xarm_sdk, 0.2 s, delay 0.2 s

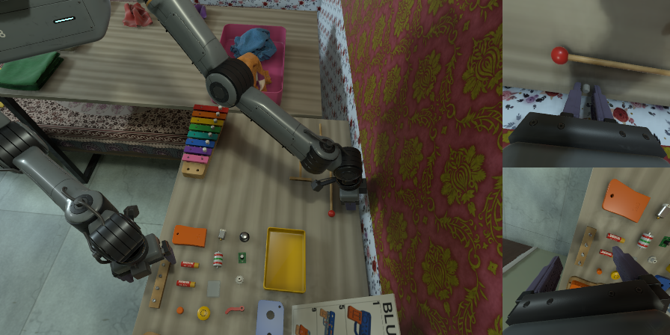R 533 31 905, 0 0 -100, 0 100 0, 94. L 561 622 817, 17 26 -95, -84 54 0, 22. Base. Camera 799 183 1618, -50 22 -84, 41 91 0
right.set_servo_cartesian([532.9, 31.5, 905.2, -180.0, 0.0, 180.0])
right.set_gripper_position(850)
left.set_servo_cartesian([560.8, 622.2, 817.2, -179.7, 18.2, -122.8])
left.set_gripper_position(199)
base.move(0.0, 0.0, 0.0)

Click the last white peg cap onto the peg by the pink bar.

left.set_servo_cartesian([560.8, 622.2, 816.0, -179.7, 18.2, -122.9])
left.set_gripper_position(0)
base.move(-0.1, 0.1, 0.0)
